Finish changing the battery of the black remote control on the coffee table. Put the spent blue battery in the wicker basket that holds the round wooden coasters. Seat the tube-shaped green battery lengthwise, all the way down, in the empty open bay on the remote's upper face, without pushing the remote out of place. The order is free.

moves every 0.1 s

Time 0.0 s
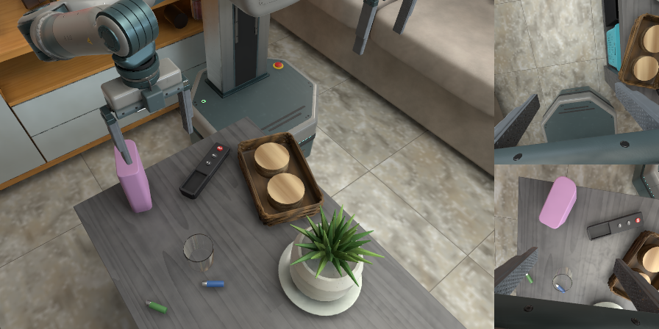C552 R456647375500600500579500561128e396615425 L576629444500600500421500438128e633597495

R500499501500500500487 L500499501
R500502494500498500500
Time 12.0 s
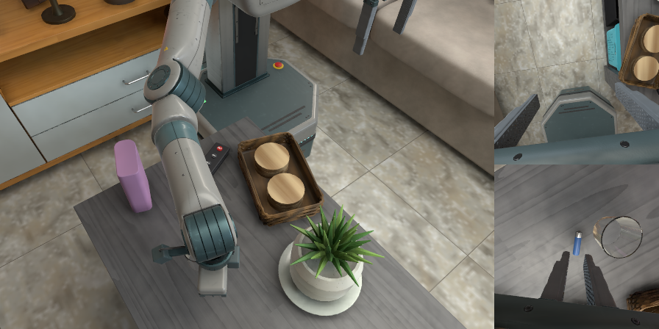C552 R487696324500599512498488599024e463629398 L576629444500600500421500438128e633597495

hold
hold
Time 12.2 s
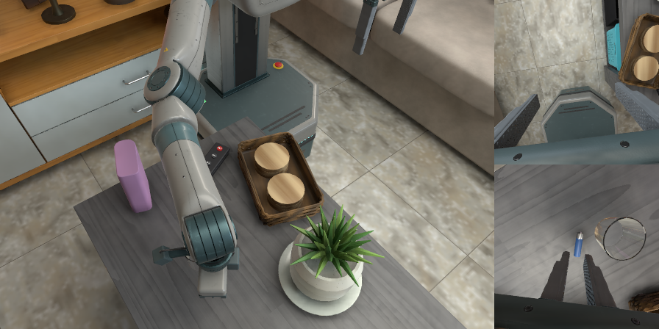C552 R487696324500599511498489599024e463630398 L576629444500600500421500438128e633597495

hold
hold
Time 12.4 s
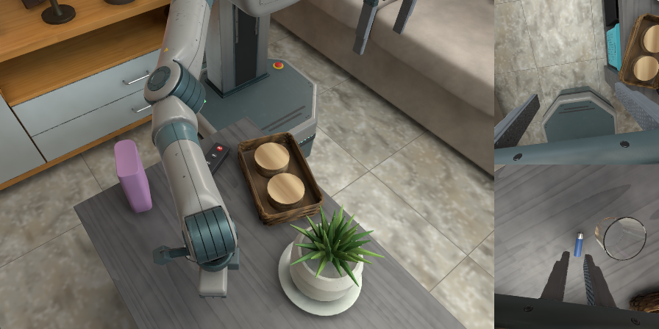C552 R487696324499599511498489599024e463630398 L576629444500600500421500438128e633597495

hold
R499498503
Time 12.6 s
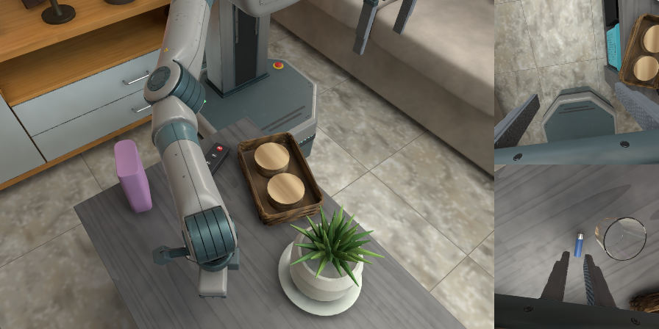C552 R487696324499599511498489599024e463630398 L576629444500600500421500438128e633597495

hold
hold
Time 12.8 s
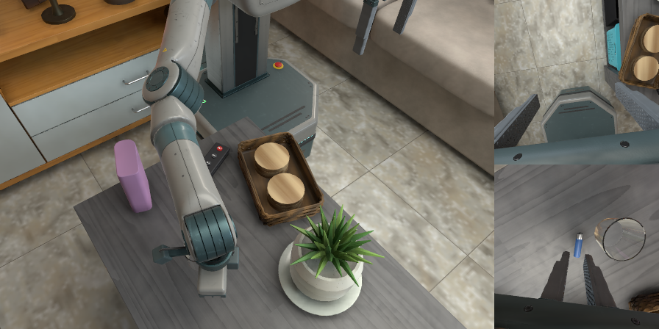C552 R487696324499599510498489599024e462630398 L576629444500600500421500438128e633597495

hold
R499510504
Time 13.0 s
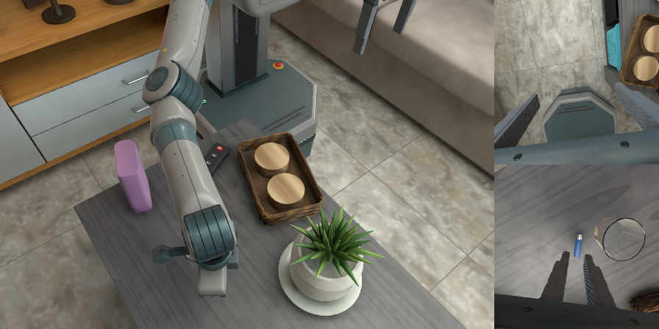C552 R487696324499599511498489599024e462630399 L576629444500600500421500438128e633597495

R497521505500499500500
R496528506
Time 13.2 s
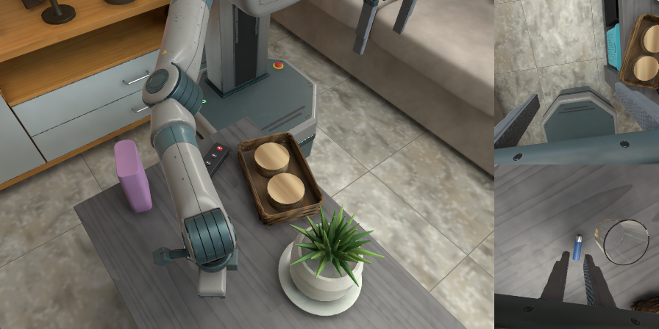C552 R486701325499599511497489599024e461632399 L576629444500600500421500438128e633597495

R496526506
R497519505500499500500
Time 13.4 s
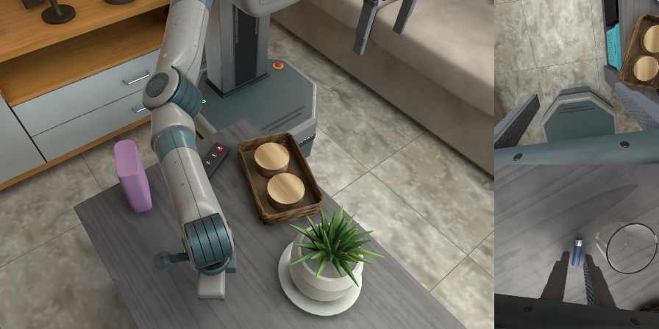C552 R486706326499599511497489599024e461635400 L576629444500600500421500438128e633597495

R498512503
R500506502
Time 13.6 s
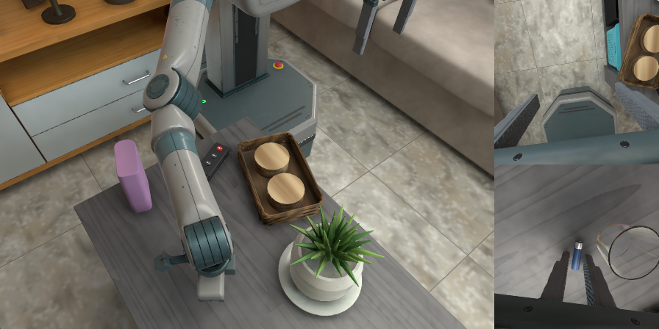C552 R486708326499599511496489599024e461636400 L576629444500600500421500438128e633597495

hold
R500499502
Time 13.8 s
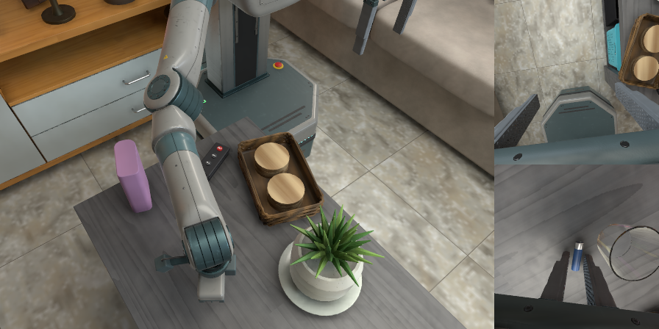C552 R486708326499599511496489599024e461636400 L576629444500600500421500438128e633597495

R500498502499500500476
hold
